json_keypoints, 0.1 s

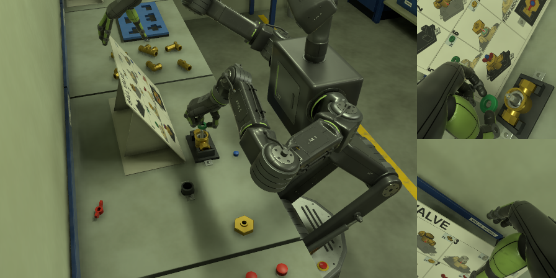R 560 -186 333, 0 0 -100, 100 0 0, 96, tips 15 -12 123, 21 106 124, 4 106 125, -13 107 122, -28 104 102. L 382 24 114, 0 0 -100, -86 52 0, 13, tips 17 -26 107, 18 -65 109, 6 -45 64, -10 -42 58, -22 -41 53. Base. Camera 630 980 928, -20 -73 -66, -96 28 -1
{"right": {"points": [560.3, -186.3, 453.3, 502.1, -186.3, 333.4, 618.1, -186.3, 333.2], "thumb": [15.0, -12.0, 123.1], "index": [21.1, 105.6, 124.2], "middle": [4.0, 106.2, 125.3], "ring": [-12.5, 106.7, 121.6], "little": [-28.1, 104.4, 102.2]}, "left": {"points": [382.8, 24.0, 234.0, 368.2, 32.8, 114.0, 396.8, 15.6, 113.9], "thumb": [17.4, -26.5, 107.0], "index": [18.1, -65.2, 108.6], "middle": [6.4, -44.6, 64.1], "ring": [-9.9, -41.7, 57.7], "little": [-21.9, -41.2, 52.6]}, "base": [0.0, 0.0, 0.000]}

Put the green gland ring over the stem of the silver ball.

{"right": {"points": [560.0, -187.0, 453.2, 502.0, -187.0, 333.3, 618.0, -187.0, 333.2], "thumb": [14.9, -11.9, 123.1]}, "left": {"points": [379.8, -2.2, 230.0, 371.0, 2.7, 110.0, 388.2, -7.5, 110.0], "thumb": [17.2, -28.8, 105.5], "index": [18.7, -60.2, 106.7], "middle": [6.4, -44.6, 64.0], "ring": [-10.1, -41.2, 58.0], "little": [-21.6, -41.2, 52.5]}}
